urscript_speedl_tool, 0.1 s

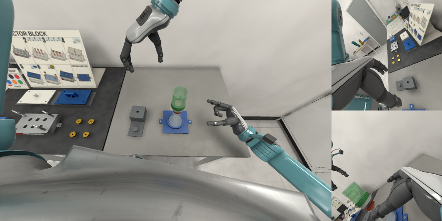R 179 385 224, -98 0 20, 20 0 98, 63, tips 15 -6 125, 15 100 126, 6 44 74. L -64 223 311, 0 100 0, 92 0 38, 83, tips 15 2 124, 21 -96 126, 4 -95 125. Base. Head 11 59. Camera 538, 0 86 51, 100 0 0

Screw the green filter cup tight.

halt
